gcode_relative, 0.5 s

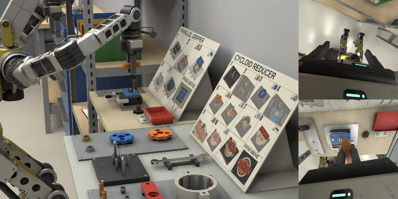R 434 -375 142, 0 0 -100, 4 -100 0, 17. L 255 114 224, 0 0 -100, 0 -100 0, 110. Base. Camera -194 -2085 584, 36 89 -29, 92 -38 -1

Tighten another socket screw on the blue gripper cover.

T1 G91 G1 X-0.2 Y0.3 Z-4.6 A0.0 B-0.1 C-0.8 S0.4
